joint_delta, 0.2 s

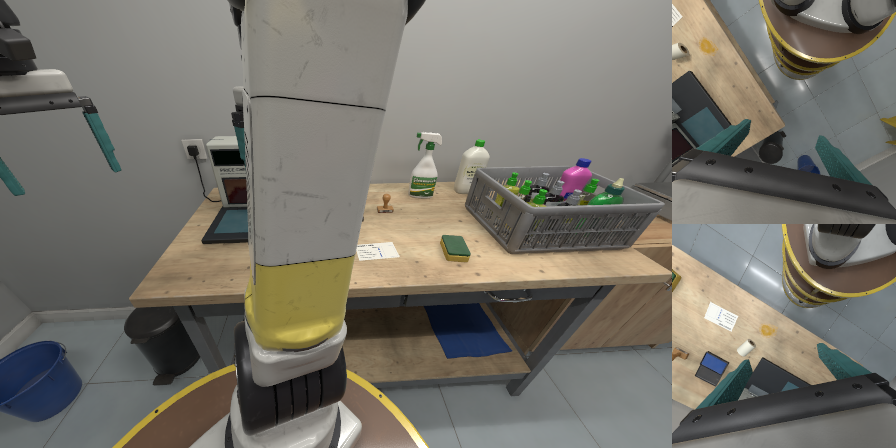R joints 26 -11 -2 102 -8 85 -28, 355 -371 329, 0 0 -100, 0 100 0, 110. L joints -36 19 -2 73 -7 93 34, 508 -72 357, 0 0 -100, 0 100 0, 110. Camera -78 -68 521, 55 -62 -56, -75 -66 0

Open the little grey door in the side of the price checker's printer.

R500501500498500501500500 L500500500499500501500500
